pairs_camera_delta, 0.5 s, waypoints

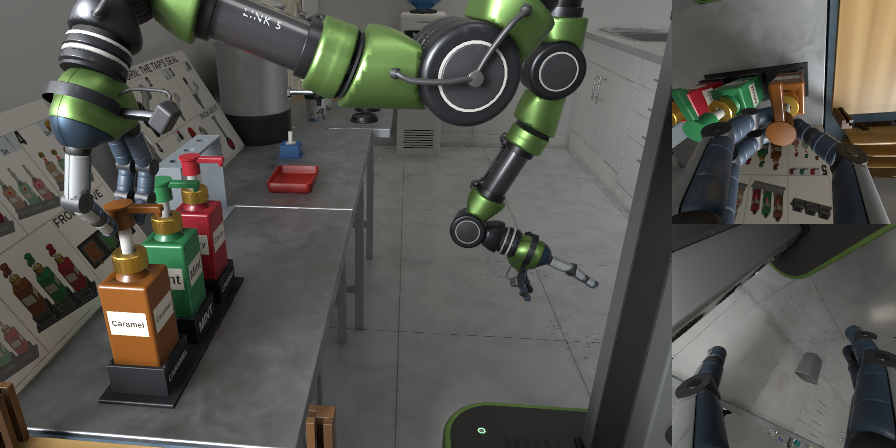R 472 135 1185, 67 64 36, -62 22 75, 126, tips 0 -75 146, 12 74 147, -12 74 147. L -226 -8 577, -1 87 50, -33 47 -82, 12, tips 0 15 144, 12 -16 146, -12 -11 145. Base. Camera 1217, -2 -91 -41

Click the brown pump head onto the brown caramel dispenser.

R: position x=+0 y=+0 z=+0 index index_x=+0 index_y=+0 index_z=+0 middle middle_x=+0 middle_y=+0 middle_z=+0 | L: position x=+0 y=+8 z=+4 grip=-12 thumb thumb_x=+0 thumb_y=-19 thumb_z=-9 index index_x=+0 index_y=+21 index_z=-9 middle middle_x=+0 middle_y=+13 middle_z=-5 | base forward=+0 left=+0 turn_left=+0.0
